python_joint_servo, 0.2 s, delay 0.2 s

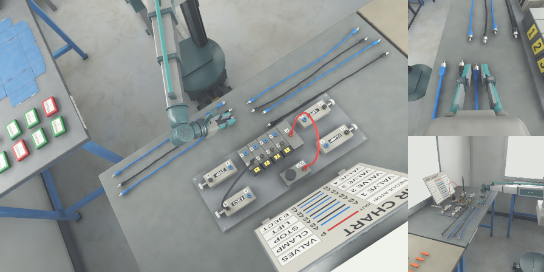R joints 23 81 156 156 50 -105 68, 746 -110 21, -3 82 -57, 100 4 0, 21. Torso joints 630. Base. Camera 1158 -243 1066, -36 1 -93, 51 84 -19
arm.servo_j([0.399, 1.417, 0.156, 0.156, 0.874, -1.831, 1.187])
arm.gripper.move(0.021)
torso.move(0.630)
base.move(0.000, 0.000, 0.000)

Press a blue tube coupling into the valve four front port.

arm.servo_j([0.397, 1.412, 0.156, 0.156, 0.871, -1.818, 1.184])
